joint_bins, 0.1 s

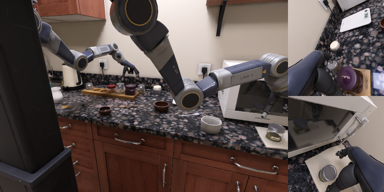R joints 51 41 17 65 -4 -69 -7, 393 -695 118, 3 3 -100, 51 -86 -1, 96, tips 15 -12 123, 24 105 124, 6 106 125, -10 40 66, -22 39 60. L joints 3 61 -18 35 43 -70 -49, 682 86 140, -2 -1 -100, -61 79 1, 95, tips 15 9 124, 24 -101 125, 6 -102 125, -10 -40 66, -21 -39 60. Torso joints 759. Base. Camera -318 -388 409, 88 32 -35, 34 -94 -1

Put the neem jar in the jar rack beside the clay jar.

129 130 127 124 127 129 127 255 128 128 128 128 128 128 128 128 128 128 128 128 128 128 128 128 128 128 128 128 128 128 254 128 128 128 128 128 128 128 128 128 128 128 128 128 128 128 128 128 128 128
